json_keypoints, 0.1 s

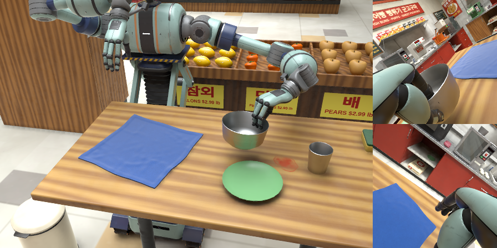R 453 32 281, 0 0 -100, 100 0 0, 96, tips 15 -12 123, 21 106 124, 4 106 125, -13 107 122. L 494 502 105, 28 -33 -90, -61 67 -43, 0, tips 16 -37 124, 20 -50 125, 5 -49 124, -12 -50 121. Camera 1468 532 717, -81 -23 -54, -24 97 -4
{"right": {"points": [452.6, 32.7, 400.9, 394.9, 32.5, 280.8, 510.9, 32.3, 281.1], "thumb": [14.9, -12.0, 123.1], "index": [21.1, 105.6, 124.2], "middle": [3.9, 106.3, 125.3], "ring": [-12.6, 106.7, 121.6]}, "left": {"points": [460.8, 541.2, 213.4, 487.9, 508.8, 100.6, 500.2, 495.5, 109.2], "thumb": [15.6, -37.0, 123.8], "index": [20.5, -49.7, 125.4], "middle": [5.2, -48.8, 123.5], "ring": [-12.2, -50.1, 121.0]}}

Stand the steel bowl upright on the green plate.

{"right": {"points": [452.4, 32.6, 401.1, 394.7, 32.4, 280.9, 510.7, 32.3, 281.2]}, "left": {"points": [499.3, 544.0, 215.4, 530.6, 515.6, 102.7, 544.2, 503.7, 111.2], "thumb": [18.4, -65.7, 110.1], "index": [19.3, -31.1, 116.5], "middle": [5.1, -43.6, 120.8], "ring": [-11.7, -47.2, 119.6]}}
